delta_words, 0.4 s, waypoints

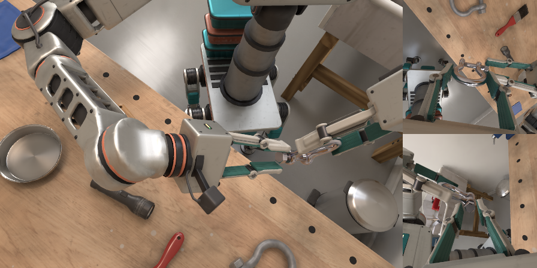R 179 448 157, 93 35 14, -17 71 -68, 31. L 255 413 169, -34 94 -4, -93 -34 -13, 72. Camera 715, 10 91 40, 99 -11 0

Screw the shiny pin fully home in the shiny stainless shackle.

R right 0 tipnear 16 ccw 6 tipright 2 L up 1 tipaway 0 close 10
